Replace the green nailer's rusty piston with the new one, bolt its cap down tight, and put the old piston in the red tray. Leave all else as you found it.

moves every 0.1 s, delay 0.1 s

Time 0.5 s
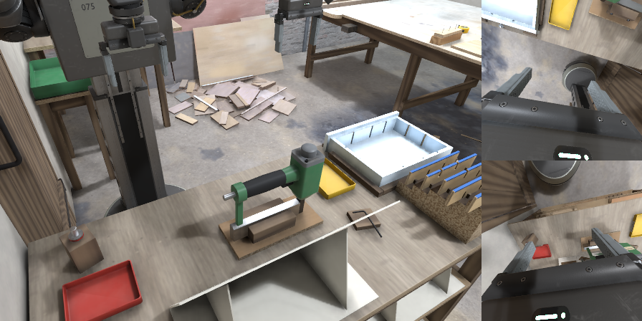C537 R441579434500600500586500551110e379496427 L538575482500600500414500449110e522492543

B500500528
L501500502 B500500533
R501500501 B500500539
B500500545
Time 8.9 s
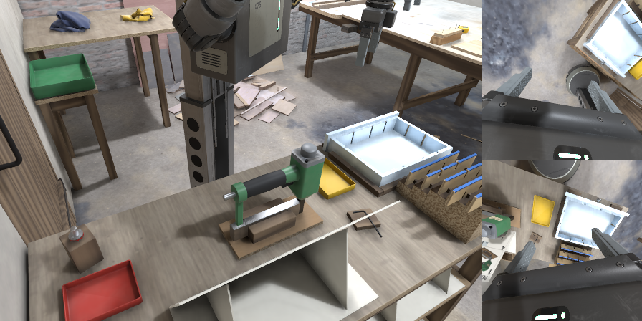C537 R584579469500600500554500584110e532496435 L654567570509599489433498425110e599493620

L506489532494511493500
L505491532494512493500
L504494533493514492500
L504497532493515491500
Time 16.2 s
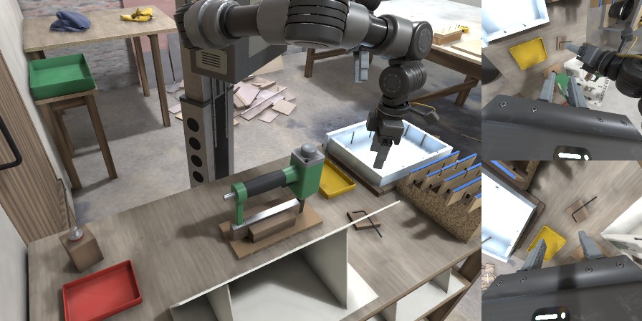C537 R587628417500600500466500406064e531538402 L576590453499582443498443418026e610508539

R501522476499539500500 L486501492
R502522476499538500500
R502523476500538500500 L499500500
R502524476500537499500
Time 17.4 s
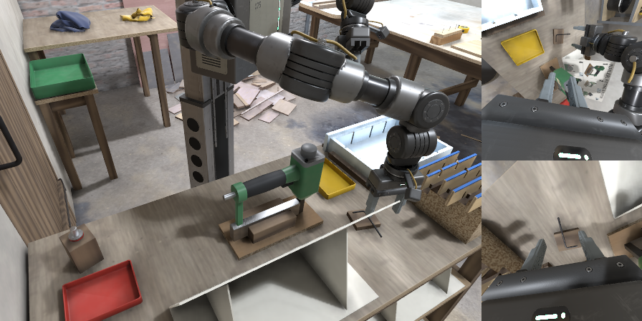C537 R588649394500600500402500482064e532558400 L572590451498581442496442419026e608509537

hold
hold
R501505499500500499462
R501512497
R502521495500500500500
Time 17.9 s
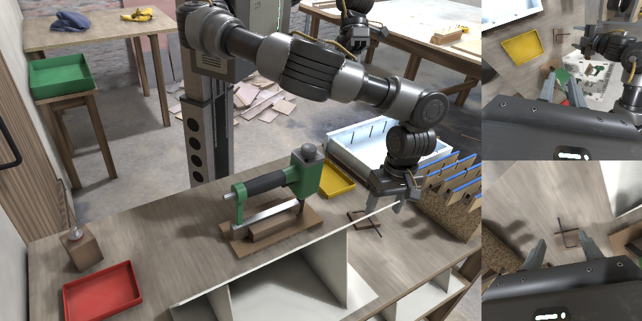C537 R588651394500600500402500482063e532560399 L572590451498581442496442419026e608509537

R503526494
R503527495
R502525497
R500520498
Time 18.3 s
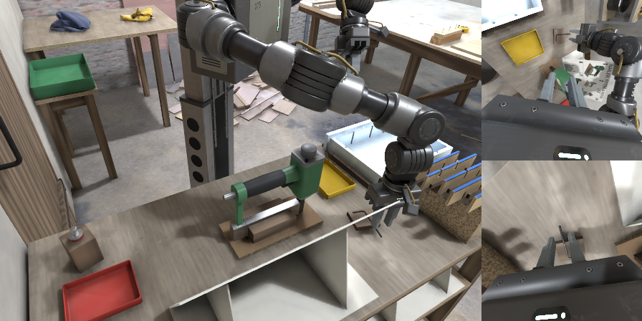C537 R589661392500600500402500482026e535567403 L572590451498581442496442419026e608509537

R499515499
R499510500
R500505500
R500502500
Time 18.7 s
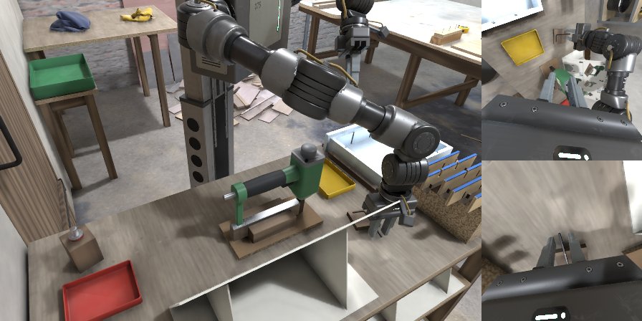C537 R589667391500600500402500482026e535570404 L572590451498581442496442419026e608509537

hold
hold
hold
R500500500500500500474
hold
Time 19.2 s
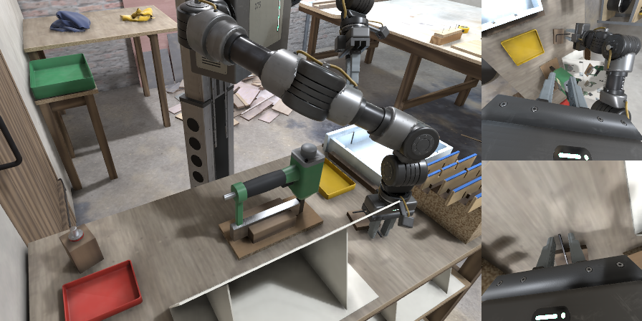C537 R589667391500600500402500482026e535570403 L572590451498581442496442419026e608509537

hold
hold
hold
hold
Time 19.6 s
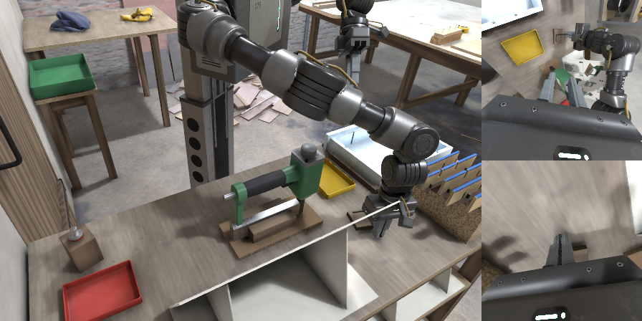C537 R589667391500600500402500482003e535570404 L572590451498581442496442419026e608509537

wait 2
R500498500
R500496500
R499490500
R499484501501500500500e497485496
R499473504505501500500
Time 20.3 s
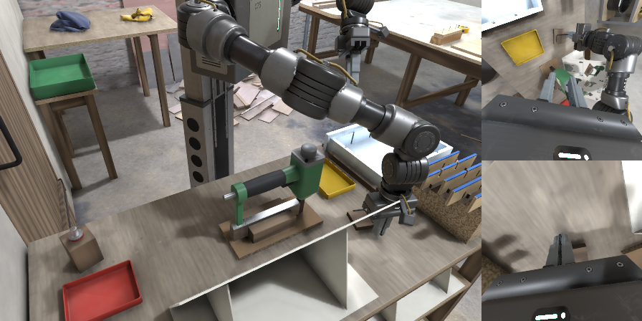C537 R589663391500600500402500482003e534567402 L572590451498581442496442419026e608509537

R498464508509502500500
R497453512514503500500
R495446514518504500500
R495443515521505501500e493468494
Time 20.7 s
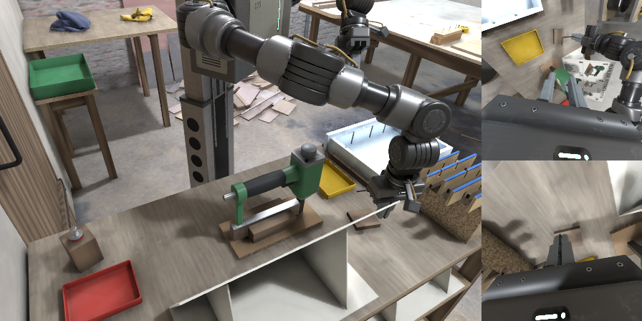C537 R588646396501598518401504486003e530557399 L572590451498581442496442419026e609509537

R495443516523505501500e496466500
R495445520524505501500e495469500
R492451526524505502500e491477496
R486463534524505502500e480488488
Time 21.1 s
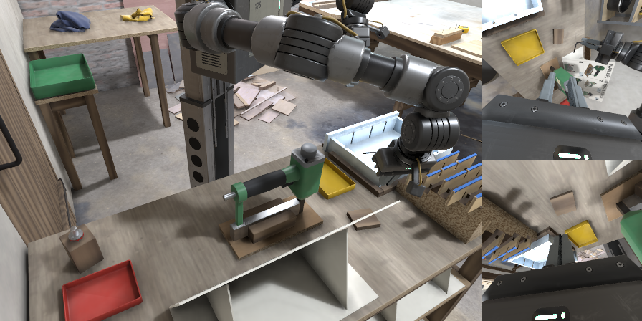C537 R585624403502588547400505495003e527545397 L572590451498581442496442419026e608509537

R480474542524504502500e469500479
R476485549523504502500
R475491553522504503500
R478495549519503503500
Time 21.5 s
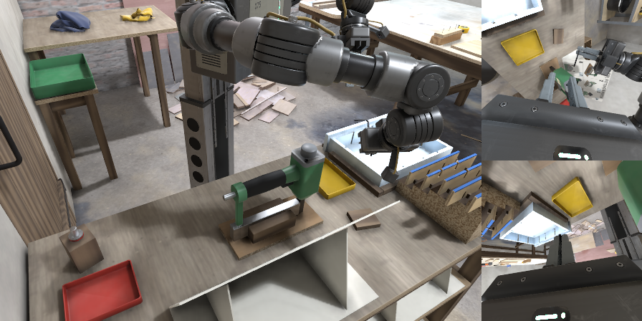C537 R577617422503570571400502502003e513550388 L572590451498581442496442419026e609509537

R482497540514502502500
R487499530510501501500
R491500519506501501500
R496500509
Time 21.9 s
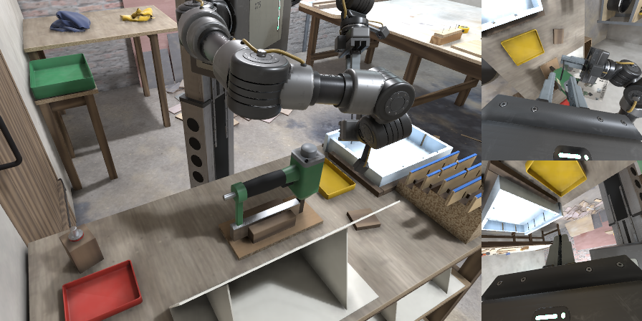C537 R571616435503559581400500504003e505559384 L572590451498581442496442419026e609509537

R499500504
hold
hold
hold
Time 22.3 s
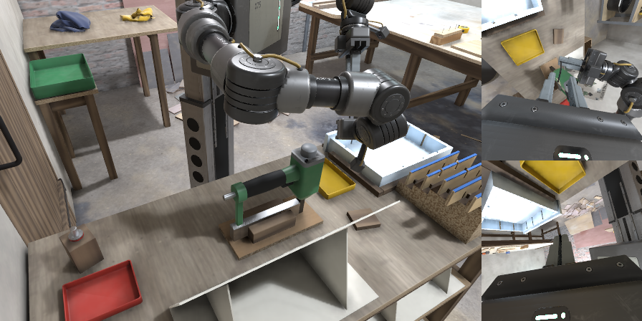C537 R571616436503558581400500505003e504560384 L572590451498581442496442419026e609509537

L500506496
L500513492
L499522486
L499527481
L498529479
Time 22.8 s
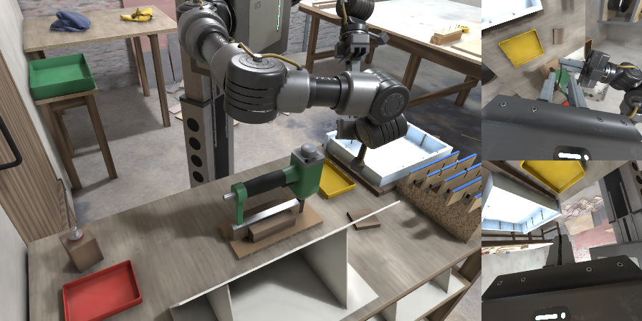C537 R571616436503558581400500505003e504560384 L572596447498581442496442419026e608515530

L499526480
L499522483
L499518487
L500513492
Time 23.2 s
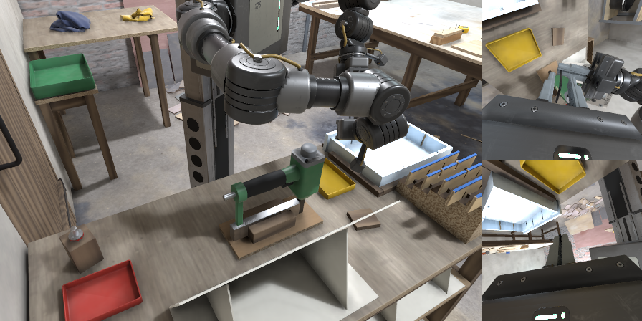C537 R571616436503558581400500505003e504560384 L571606439497582442496442419026e607523523

L500508495
hold
hold
hold
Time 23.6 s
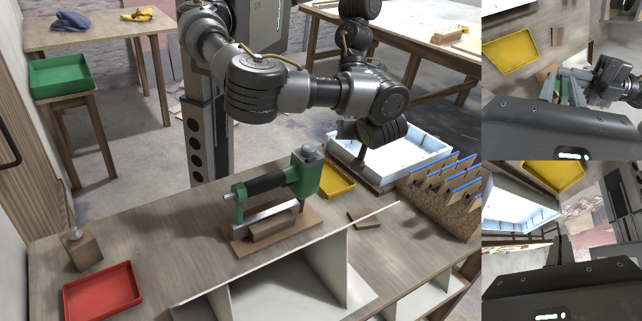C537 R571616436503558581400500505003e504560384 L571609437498581442496442419026e607525522

hold
L500500500500500500474
hold
hold
hold
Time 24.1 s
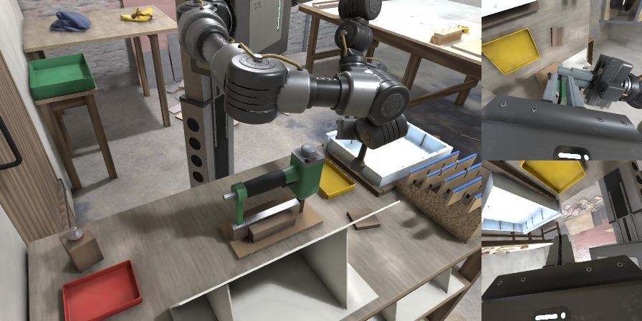C537 R571616436504558581400500505003e504560384 L571610437498582442496442419004e607525522

hold
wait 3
R500500501500500500525
hold
hold
